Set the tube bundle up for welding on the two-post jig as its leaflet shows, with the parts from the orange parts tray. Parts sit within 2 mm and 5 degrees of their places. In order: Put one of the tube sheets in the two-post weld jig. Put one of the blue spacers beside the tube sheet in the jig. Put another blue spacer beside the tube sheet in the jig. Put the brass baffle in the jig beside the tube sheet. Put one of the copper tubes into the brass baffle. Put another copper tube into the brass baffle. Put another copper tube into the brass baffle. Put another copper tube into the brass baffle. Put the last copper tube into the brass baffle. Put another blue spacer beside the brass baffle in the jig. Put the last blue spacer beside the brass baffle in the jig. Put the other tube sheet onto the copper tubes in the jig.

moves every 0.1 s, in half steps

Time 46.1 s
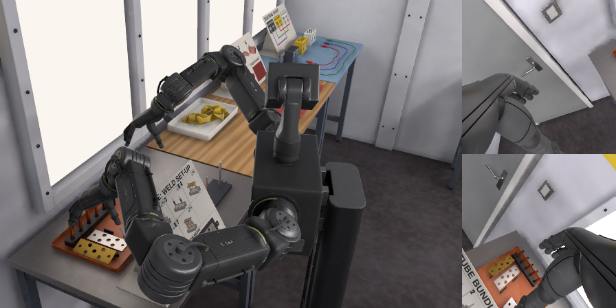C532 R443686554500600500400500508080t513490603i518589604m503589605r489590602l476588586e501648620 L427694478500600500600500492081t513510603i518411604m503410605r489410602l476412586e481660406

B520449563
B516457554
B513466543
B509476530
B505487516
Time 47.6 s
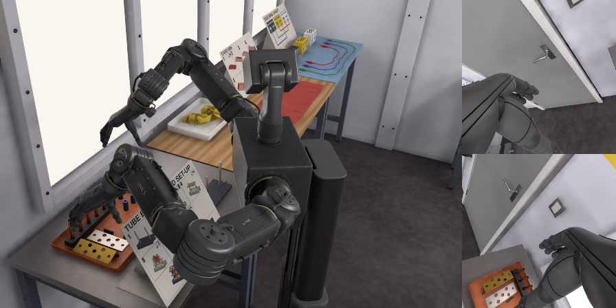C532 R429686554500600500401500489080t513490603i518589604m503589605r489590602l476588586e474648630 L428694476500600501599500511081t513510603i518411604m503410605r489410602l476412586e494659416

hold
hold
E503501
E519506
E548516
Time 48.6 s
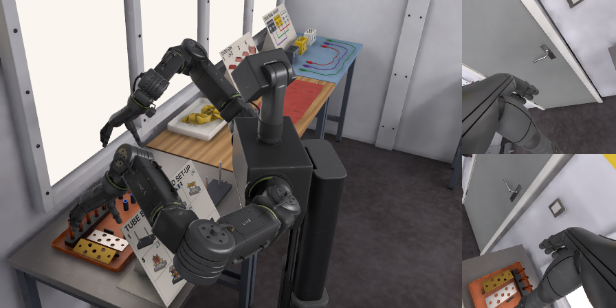C532 R429686554500600500401500489080t513490603i518589604m503589605r489590602l476588586e474648630 L428694476500600501599500511081t513510603i518411604m503410605r489410602l476412586e494659416

hold
hold
hold
hold
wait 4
Ri501500500r500487501l500496502
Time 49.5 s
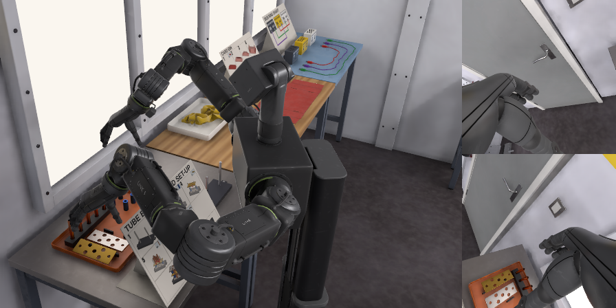C532 R429686554500600500401500489080t513490603i518589604m503589605r489590602l476588586e474648630 L428694476500600501599500511081t513510603i518411604m503410605r489410602l476412586e494659416

Ri502500500m501500500r500463494l502476506
Rm502500500r502447471l505451493
Rr502458456l506450469
Rr502482463l504470462
Rr501496482l501492471
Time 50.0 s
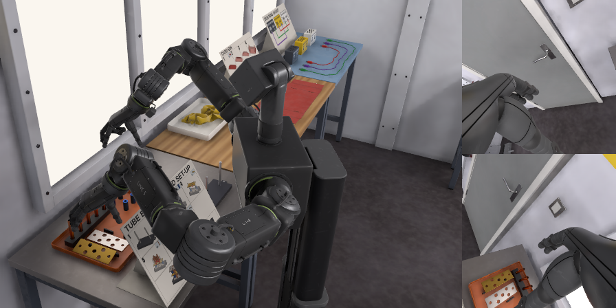C532 R429686554500600500401500489080t513490603i520589604m505589605r491534563l482532563e474648630 L428694476500600501599500511081t513510603i518411604m503410605r489410602l476412586e494659416

Rl500500488
Rt500501501i500498501m500498500r500499496l500501495
R498510507500494500500t500504501i500496501e504504507
R493522513500486500500t500502501i500497501m500499500e512506516
R484544524500474500500t500504501m500499500e519514529
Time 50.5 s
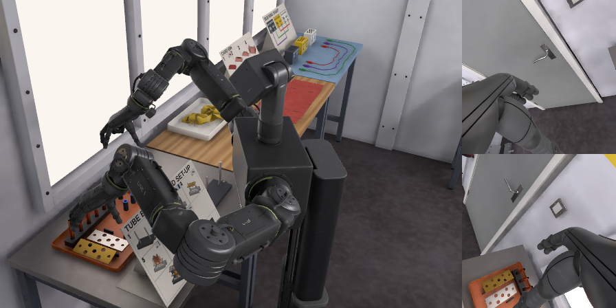C532 R429687555500600500401500486080t513492604i520586605m505588605r492533556l482533550e475648631 L428694476500600501599500511081t513510603i518411604m503410605r489410602l476412586e494659416

R476562533500464500500t500507502i500497501m500496501r500501498l501500499e523530539
R471574542500458500500t500501500i500499500m500497500r500501500l501500500
R468580544500454500500t500506501i500497500m500497500r500500499
R465582544499454501500t500498499i500501499m500500499r500500501
R466582543499452501500t500502500i501500500m500499500
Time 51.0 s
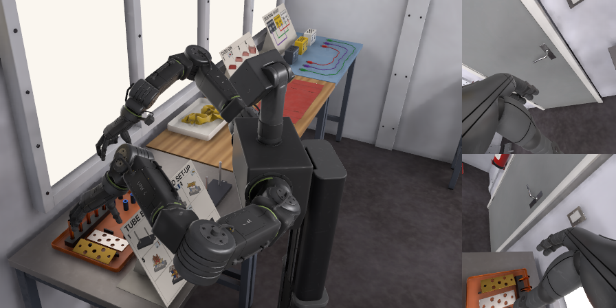C532 R423701562501600500409501459073t513498605i520583606m505584605r492534555l482533550e478657639 L428694476500600501599500511081t513510603i518411604m503410605r489410602l476412586e494660416

R466582543499452501500t500508501i500496501m500495500r500500499l500500499e509556530
R466582543499452501500t500501500i500497500m500496500r500500499l500499500
R466580543500454503500t500503500i500498500
R468582544500454503500t500496499i500502499m500499500r500500501l500500501
R468582544501454501500t500498500i500501500m500499500
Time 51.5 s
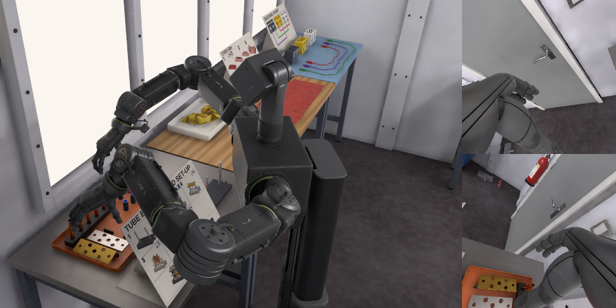C532 R416718571500600500427500432068t513500605i520581606m505581605r492534555l482532550e480668644 L428694476500600501599500511081t513510603i518411604m503410605r489410602l476412586e494659416

R468582544500452500500t500506500i500496500m500495500r500500499l500501499
R466582543500452500500t500502500i500496500m500498500r500501500l500500499
R466580543499452501500t500506500i500497500m500497500r500500499
R472566535500460503500t500497499i500501500m500499500r500500501l500500501
R481548526500470503500t500501500i500499500m500498500
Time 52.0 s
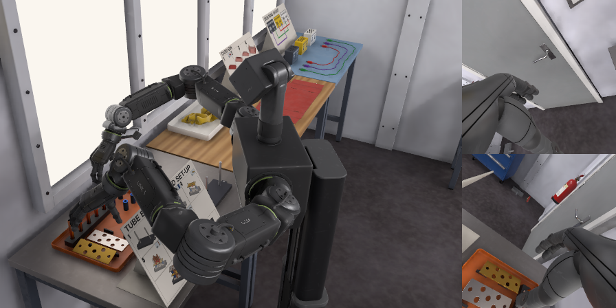C532 R408734579501600500452500412061t513503605i520578606m505577605r492534555l482533550e477677643 L428694477500600501599500511081t513510603i518411604m503410605r489410602l476412586e494659416

R491528514t500510500i500493500m500493499r500500499l500500499
Rt500500499i500498500m500501500r500499500l501500500
Rt500498499m500502500r500499500
Rr500500501l500500501
Rt500497500
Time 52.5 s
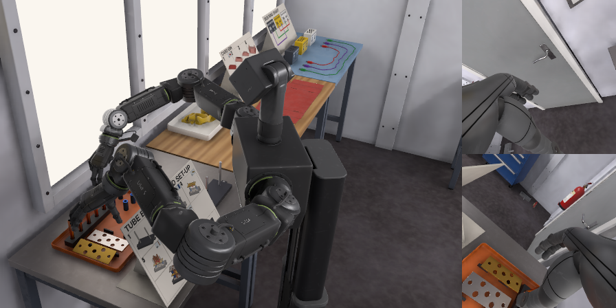C532 R407738581500600500459500409061t513503604i520576606m505576605r492533556l482533550e475679643 L428694476500600501599500511081t513510603i518411604m503410605r489410602l476412586e495659416

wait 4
R504496499
hold
hold
hold
R501518499e490500493
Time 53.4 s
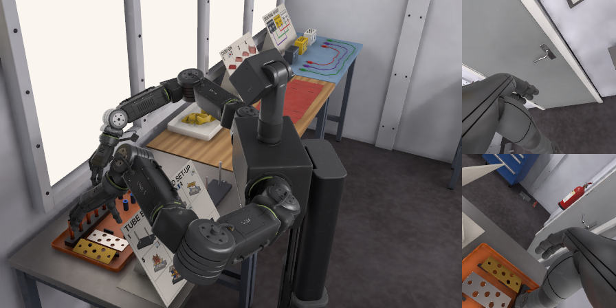C532 R407737581500600500459500409062t513502604i520576606m505577605r492534556l482533550e476679643 L428694476500600501599500511081t513510603i518411604m503410605r489410602l476412586e494659416

R500540497
R500572497
R499596496t500501500i500501500
R499612496i500499500m500499500
R500620497i500499500e471548475
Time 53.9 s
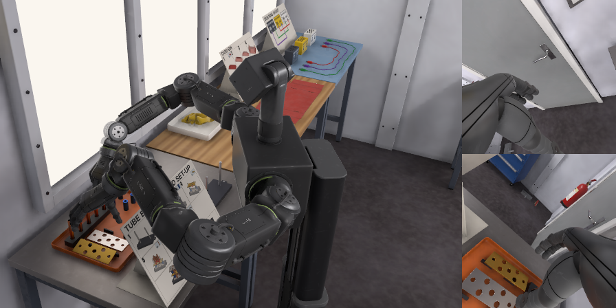C532 R406751580501600500459500409061t513502604i520577606m505577605r492534556l482533550e473683641 L428694476500600501599500511081t513510603i518411604m503410605r489410602l476412586e494659416

R502622496i500499500
R502622496
R500622494
R500622494t500501500i500501500
R499622496i500499500e478574460
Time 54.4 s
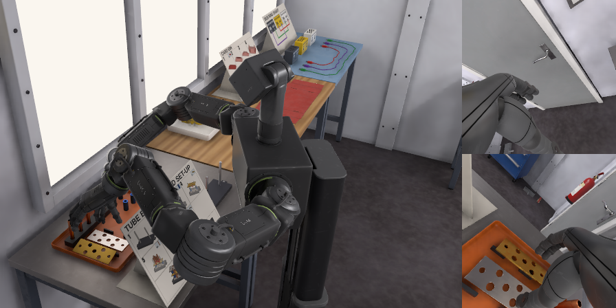C532 R406776580501600500459500409060t513503604i520576606m505576605r492534556l482533550e468695635 L428694476500600500599500511081t513510603i518411604m503410605r489410602l476412586e495659416

R499616496
R500594497
R500566497
R501536499
hold
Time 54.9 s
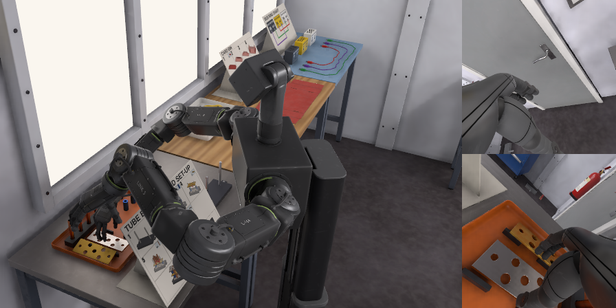C532 R405794579500600500459500409059t513503604i520575606m505576605r492534556l482533550e466706629 L428694476500600500599500511081t513510603i518411604m503410605r489410602l476412586e495660416

hold
hold
hold
R501504499
R501510499
R501518499
